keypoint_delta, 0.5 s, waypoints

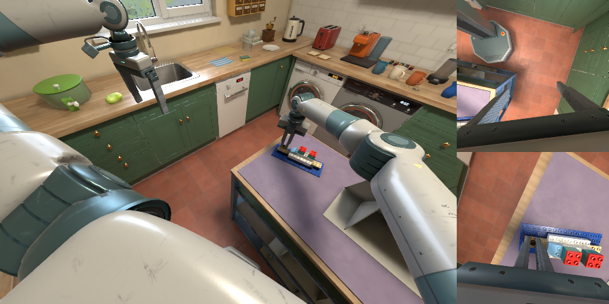R 299 609 539, 0 100 0, 84 0 -55, 14. L -288 328 495, 0 100 0, -86 0 51, 128. Base. Camera 1532, 0 78 63, 100 0 0

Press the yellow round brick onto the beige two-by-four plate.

R500506499513501492489501507 L500500500499500499499500499 B500500500
